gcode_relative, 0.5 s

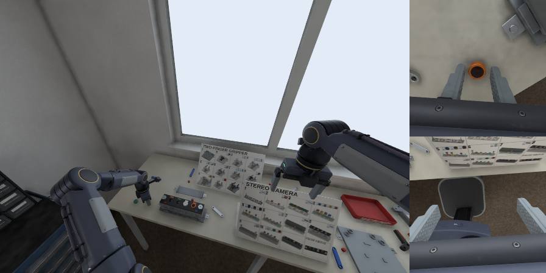R 400 -196 428, 0 0 -100, 0 -100 0, 110. L 452 479 25, 0 0 -100, -73 -69 0, 35. Base. Camera 59 22 831, 81 20 -55, 24 -97 0

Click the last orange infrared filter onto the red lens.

T2 G91 G1 X0.1 Y0.3 Z-4.8 A0.0 B0.0 C0.0 S0.5
